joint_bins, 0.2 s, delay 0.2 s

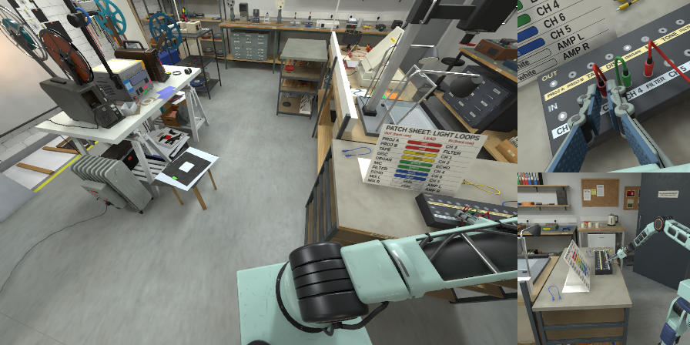R joints 93 68 0 66 79 42 -118, 180 -752 942, 64 -47 -60, -59 -81 0, 10. Torso joints 456. Base. Camera -4 124 1588, 64 -10 -76, -16 -99 0

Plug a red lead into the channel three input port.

128 129 128 126 127 128 129 0 128 128 128 128
